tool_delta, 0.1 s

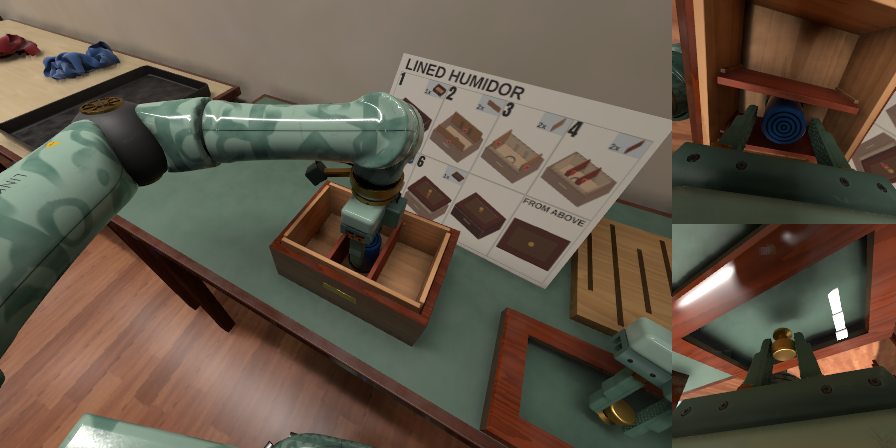R 355 423 38, -29 91 -29, 71 0 -70, 27. L 53 384 277, 0 100 0, 49 0 87, 66. Base. Camera 469, 0 77 64, 100 0 0

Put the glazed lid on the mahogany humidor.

R484499465500500500490 L502499465500500500500 B500500500
